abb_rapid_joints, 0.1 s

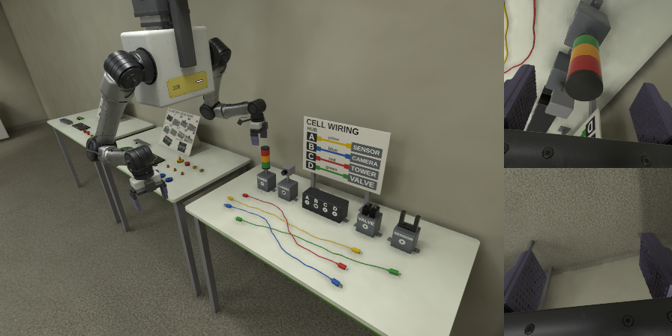R joints -36 12 15 138 19 -102 11, 180 -337 297, 3 0 -100, 21 98 0, 94. L joints -36 13 15 138 19 -102 11, 180 338 297, 3 0 -100, -20 98 0, 94. Torso joints 737. Base. Camera 1047 -782 876, -57 68 -47, 79 61 -6
T_ROB_R: MoveAbsJ [-35.8,12.1,15.1,137.7,18.8,-101.8,11.1], vmax, fine, tool0;
T_ROB_R: g_MoveTo 94.0;
T_ROB_L: MoveAbsJ [-35.9,12.6,14.9,137.6,19.1,-101.6,11.1], vmax, fine, tool0;
T_ROB_L: g_MoveTo 94.0;
Set_torso [737.4];
Set_base [0.0,0.0,0.0];

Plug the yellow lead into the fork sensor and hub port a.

T_ROB_R: MoveAbsJ [-35.7,12.1,15.0,137.7,18.8,-101.8,11.2], vmax, fine, tool0;
T_ROB_L: MoveAbsJ [-35.7,12.6,14.9,137.6,19.1,-101.7,11.1], vmax, fine, tool0;
Set_base [23.4,-1.6,4.0];
